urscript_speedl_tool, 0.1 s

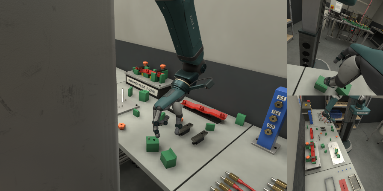R 84 338 470, 6 93 -37, -94 -7 -33, 33, tips 15 13 124, 15 80 126, 6 44 74. Base. Camera 445, 1 42 91, 100 -3 0

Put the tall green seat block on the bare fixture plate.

speedl(in_tool([-0.029, -0.017, 0.076, 0.02, -0.06, -0.04]), a=5)
rq_move(166)
set_thumb([0.000, 0.000, 0.000])
set_index([0.000, 0.000, 0.000])
set_middle([0.000, 0.000, 0.000])
set_base([0.000, 0.000, 0.00])
